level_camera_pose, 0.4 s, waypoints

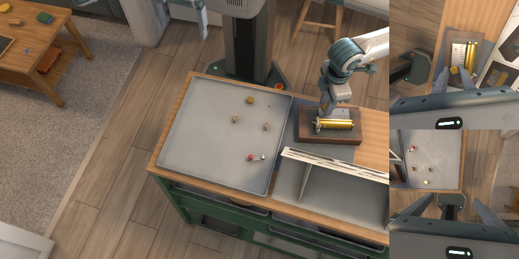R -141 769 764, 0 100 0, -90 0 43, 128. L 294 1012 596, 0 100 0, 10 0 -99, 34. Camera 1955, -12 87 47, 99 14 0
R465692441500600500410500543128 L574753399500600500510500401034

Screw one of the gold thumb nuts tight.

L573753399500600500510500400030
